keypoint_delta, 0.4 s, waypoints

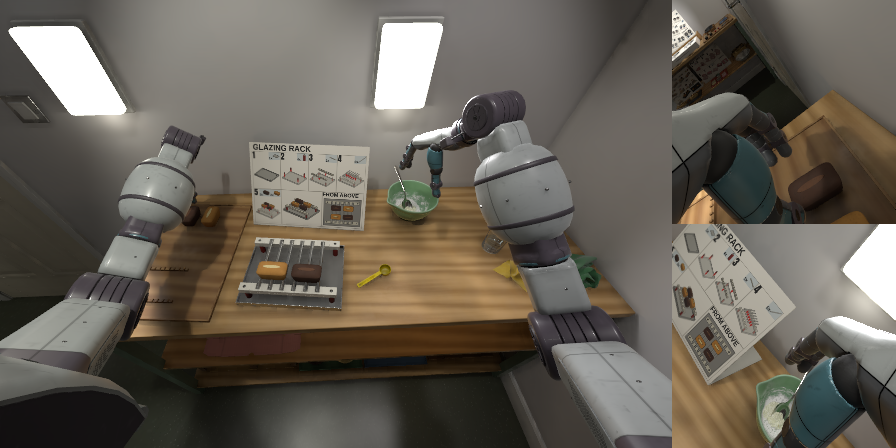R 239 445 600, 0 100 0, -43 0 90, 119, tips 21 -14 152, 30 130 154, 6 130 155. L -544 601 684, 1 100 -1, 100 -2 -8, 57, tips 21 -19 153, 34 -97 154, 9 -97 154. Base. Camera 726, 0 73 68, 100 0 0

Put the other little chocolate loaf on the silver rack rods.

R500499500500501499500501499t500500500i500500500m500500500 L491575509502502505492500498t500500500m500500500 B500500500
